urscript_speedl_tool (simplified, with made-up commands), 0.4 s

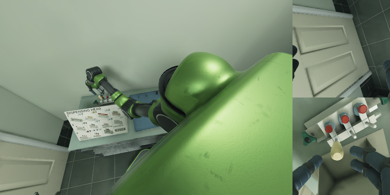R -398 663 498, 6 100 -6, 98 -7 -17, 43, tips 0 -39 148, 12 21 147, -12 21 147. L -569 809 -163, -65 71 28, 65 71 -28, 126, tips 0 75 145, 12 -74 147, -12 -74 147. Base. Head -52 55. Camera 918, 0 82 57, 100 0 0

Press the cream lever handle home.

right: speedl(in_tool([-0.001, -0.011, 0.000, 0.00, 0.00, 0.00]), a=5)
right: rq_move(192)
right: set_thumb([0.000, 0.031, -0.002])
right: set_index([0.000, 0.000, 0.000])
right: set_middle([0.000, 0.000, 0.000])
left: speedl(in_tool([-0.001, 0.001, -0.001, 0.00, 0.00, 0.00]), a=5)
left: rq_move(0)
left: set_thumb([0.000, 0.000, 0.000])
left: set_index([0.000, 0.000, 0.000])
left: set_middle([0.000, 0.000, 0.000])
set_base([0.000, 0.000, 0.000])
set_head([0.00, 0.00])
